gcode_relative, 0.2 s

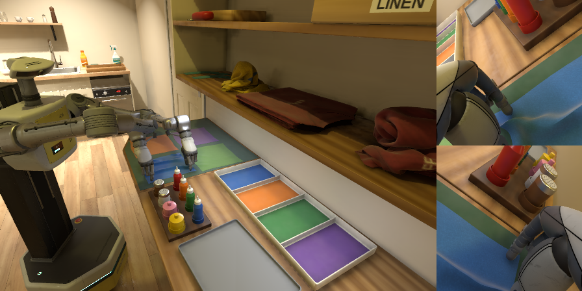R 544 -32 16, 0 -1 -100, 49 -87 1, 33, tips 13 15 134, 17 81 135, 7 47 77, -11 43 69. L 722 69 16, 0 0 -100, -49 87 0, 30, tips 13 -17 134, 17 -79 135, 7 -47 74, -11 -44 66. Base. Camera 896 -1008 699, -1 89 -46, 100 3 2

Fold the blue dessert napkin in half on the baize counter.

T1 G91 G1 X4.0 Y-7.5 Z0.2 A0.0 B0.0 C0.0 S28.5
T1 M100 (thumb) 1.0 0.2 0.3
T1 M100 (middle) -0.2 0.0 -2.6
T1 M100 (ring) 0.0 0.0 -1.3
T2 G91 G1 X3.4 Y-7.0 Z-0.7 A0.0 B0.0 C0.0 S27.6
T2 M100 (index) -1.3 0.2 1.2
T2 M100 (middle) 0.0 0.0 2.2
T2 M100 (ring) 0.0 -1.0 0.9
